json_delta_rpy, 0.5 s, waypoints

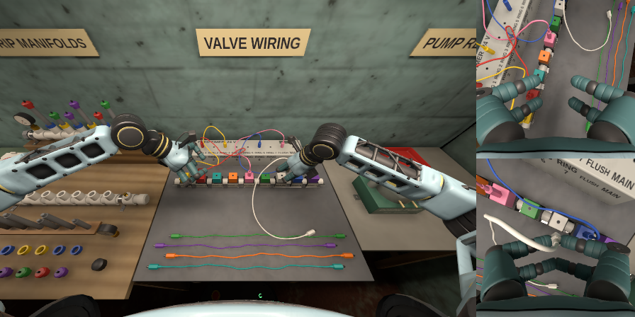R 468 -186 122, 27 12 -96, 42 -91 0, 6, tips 19 -10 107, 19 12 107, -19 4 106, -19 -5 106. L 439 111 189, 15 -57 -81, -97 -26 0, 37, tips 19 27 111, 19 -27 111, -19 -27 111, -19 27 111. Base. Head 0 49. Camera 131 0 590, 66 0 -75, 0 -100 0

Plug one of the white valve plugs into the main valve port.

{"right": {"position": {"x": 5.6, "y": -2.1, "z": -36.4}, "rotation": {"roll": -0.3, "pitch": -0.1, "yaw": -2.7}, "grip": 0.00, "thumb": {"thumb_x": 0.0, "thumb_y": 16.0, "thumb_z": -13.2}, "index": {"index_x": 0.0, "index_y": -22.8, "index_z": -24.2}, "middle": {"middle_x": 0.0, "middle_y": -19.9, "middle_z": -22.7}, "ring": {"ring_x": 0.0, "ring_y": 19.8, "ring_z": -22.6}}, "left": {"position": {"x": -0.1, "y": 0.1, "z": -0.1}, "thumb": {"thumb_x": 0.0, "thumb_y": 0.0, "thumb_z": 0.2}, "index": {"index_x": 0.0, "index_y": 0.2, "index_z": 0.1}, "middle": {"middle_x": 0.0, "middle_y": -0.5, "middle_z": 0.1}, "ring": {"ring_x": 0.0, "ring_y": 0.3, "ring_z": 0.1}}, "base": {"forward": -0.1, "left": 0.0, "turn_left": 0.0}}
